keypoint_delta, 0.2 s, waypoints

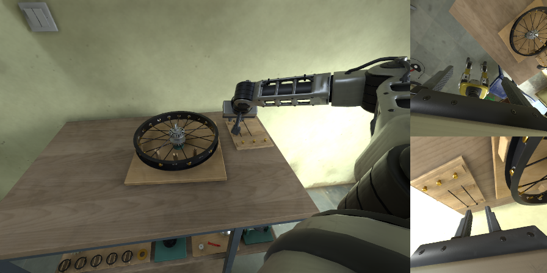R 118 388 591, 2 78 62, -100 1 2, 30. L -266 -5 163, 0 100 0, 77 0 63, 110. Base. Head -39 39. Camera 505, 0 63 78, 100 0 0

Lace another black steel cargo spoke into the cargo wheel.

R549512520485502503486501494 L500500500 B500500500 E501500
